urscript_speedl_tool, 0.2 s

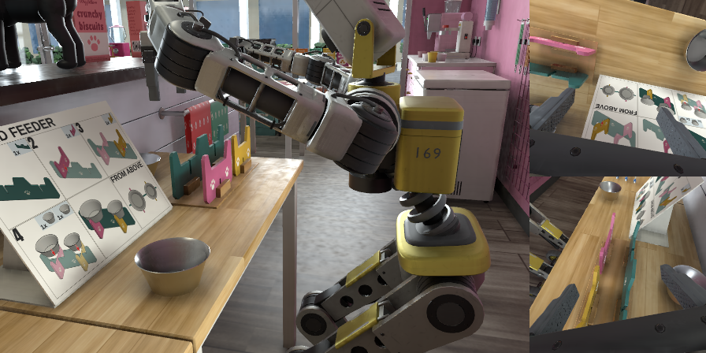R -121 165 1319, -15 59 -79, -94 -33 -6, 110. L -206 111 927, 0 100 0, -26 0 -96, 110. Base. Camera 408, -1 31 95, 100 2 0

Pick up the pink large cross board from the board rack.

speedl(in_tool([0.001, 0.060, 0.010, 0.06, -0.18, 0.63]), a=5) # right
rq_move(0) # right
speedl(in_tool([0.000, 0.000, 0.000, 0.00, 0.00, 0.00]), a=5) # left
rq_move(0) # left
set_base([0.000, 0.000, 0.00])
